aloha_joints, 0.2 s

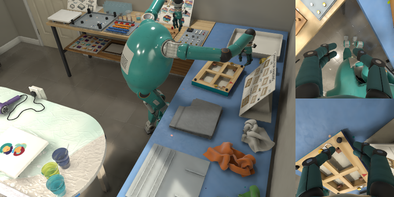R joints 93 63 -56 69 -95 96 -68, 613 -327 897, 0 0 -100, 7 -100 0, 45, tips 0 -33 145, 12 29 146, -12 29 146. L joints 123 71 -57 136 -56 97 7, 294 138 1052, 0 1 -100, -1 -100 -1, 40, tips 0 29 146, 12 -28 147, -12 -28 147. Torso joints 412. Base. Camera -604 -1572 2027, 24 70 -67, 92 -38 -7
[2.143, 1.237, -0.990, 2.372, -0.971, 1.696, 0.129, 0.32, 0.000, 0.029, 0.146, 0.012, -0.028, 0.147, -0.012, -0.028, 0.147, 1.618, 1.099, -0.974, 1.210, -1.664, 1.681, -1.185, 0.35, 0.000, -0.033, 0.145, 0.012, 0.029, 0.146, -0.012, 0.029, 0.146, 0.412, 0.000, 0.000, 0.000]

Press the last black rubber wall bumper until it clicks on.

[2.142, 1.237, -0.990, 2.373, -0.971, 1.696, 0.129, 0.32, 0.000, 0.029, 0.146, 0.012, -0.028, 0.147, -0.012, -0.028, 0.147, 1.620, 1.172, -0.943, 1.372, -1.616, 1.732, -1.086, 0.35, 0.000, -0.032, 0.145, 0.012, 0.030, 0.146, -0.012, 0.030, 0.146, 0.412, 0.000, 0.000, 0.000]
